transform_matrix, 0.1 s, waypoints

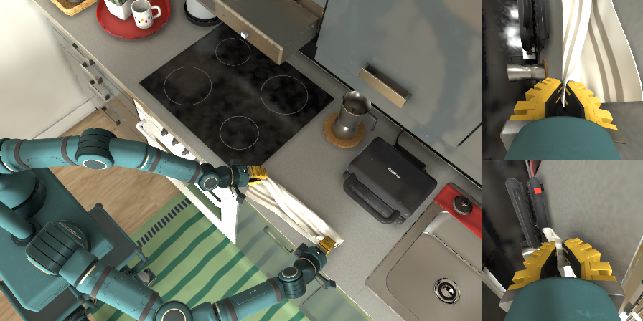R 643 -678 938, 93 1 -37, -37 -5 -93, 1. L 663 -375 947, 79 -50 -37, -31 20 -93, 0. Camera 170 -710 2226, 34 30 -89, 71 -71 3
right matrix: 0.028 -0.373 0.927 0.643 -0.999 -0.053 0.008 -0.678 0.046 -0.926 -0.374 0.938; gripper: 0.001
left matrix: -0.535 -0.312 0.785 0.663 -0.845 0.200 -0.496 -0.375 -0.003 -0.929 -0.371 0.947; gripper: 0.000

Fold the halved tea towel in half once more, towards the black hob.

right matrix: 0.149 -0.376 0.914 0.631 -0.988 -0.079 0.129 -0.678 0.024 -0.923 -0.384 0.937; gripper: 0.002
left matrix: -0.530 -0.316 0.787 0.684 -0.848 0.195 -0.493 -0.376 0.002 -0.928 -0.371 0.954
